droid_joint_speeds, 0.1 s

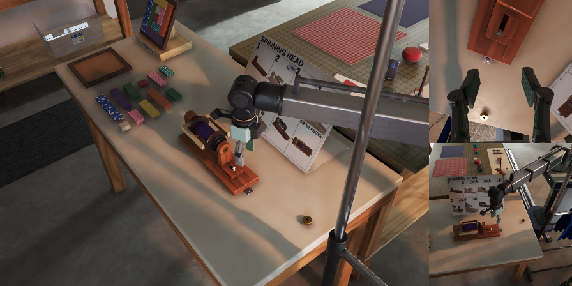R joints -38 93 183 177 0 -93 12, 697 503 126, 1 0 -100, 44 -90 0, 56. Torso joints 655. Camera 8 1016 1011, 62 -37 -70, -57 -82 -7

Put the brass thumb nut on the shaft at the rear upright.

[-0.15, -0.06, -0.102, -0.101, -0.02, 0.03, -1.15, 0.38, 0.000]
